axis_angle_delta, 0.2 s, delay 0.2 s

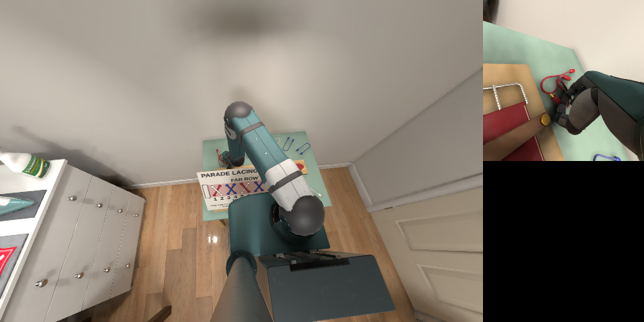R 496 204 -4, 5 -8 -100, 86 52 0, 0, tips 18 35 106, 20 49 107, 7 43 69. Base. Head -6 63. Camera 3 167 965, 45 -4 -89, -10 -100 0

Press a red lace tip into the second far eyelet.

position: 0.0 -0.1 2.8; gripper: 0.0; thumb: 0.0 0.4 -0.1; index: 0.0 -0.4 -0.2; middle: 0.0 0.0 -0.5
base: 0.0 0.0 0.0
